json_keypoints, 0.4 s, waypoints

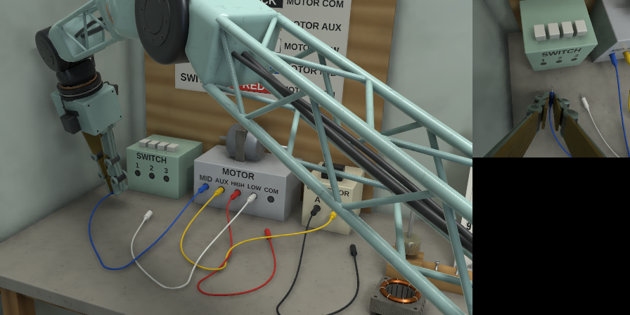R 929 -639 60, -9 -29 -95, -96 30 -1, 11. Camera 235 325 545, 36 -87 -34, -92 -39 3
{"arm": {"points": [939.6, -603.4, 174.5, 944.0, -643.1, 60.3, 914.7, -634.0, 60.1]}}

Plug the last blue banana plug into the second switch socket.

{"arm": {"points": [903.0, -632.0, 188.3, 910.7, -668.8, 73.9, 890.8, -667.6, 73.9]}}
